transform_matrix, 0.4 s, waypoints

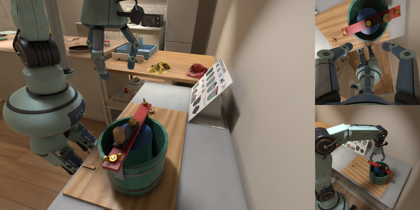R 365 -238 1169, 0 0 -100, -86 -51 0, 79, tips 0 -48 147, 41 24 146, -41 24 147. Base. Camera 496 -586 1295, -3 83 -56, 100 6 4
matrix: 0.506 -0.863 0.003 0.365 -0.863 -0.506 0.000 -0.238 0.001 -0.002 -1.000 1.169; gripper: 0.079; thumb: 0.000 -0.048 0.147; index: 0.041 0.024 0.146; middle: -0.041 0.024 0.147
base: 0.000 0.000 0.000

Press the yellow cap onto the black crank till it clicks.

done
